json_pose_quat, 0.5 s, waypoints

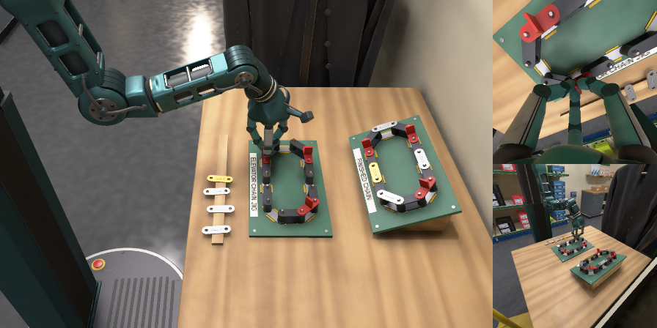R 487 70 60, 0 -4 -100, -89 -46 2, 1, tips 0 -7 152, 11 6 152, -6 4 152. Base. Camera 398 -681 752, 4 71 -70, 100 -5 1
{"arm": {"position": [0.487, 0.070, 0.060], "rotation": [0.018, 0.853, -0.521, 0.011], "gripper": 0.001, "thumb": [0.000, -0.007, 0.152], "index": [0.011, 0.006, 0.152], "middle": [-0.006, 0.004, 0.152]}, "base": [0.000, 0.000, 0.000]}

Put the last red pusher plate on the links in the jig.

{"arm": {"position": [0.487, 0.069, 0.059], "rotation": [0.019, 0.853, -0.521, 0.011], "gripper": 0.016, "thumb": [0.000, -0.017, 0.152], "index": [0.018, 0.010, 0.153], "middle": [-0.014, 0.008, 0.152]}}
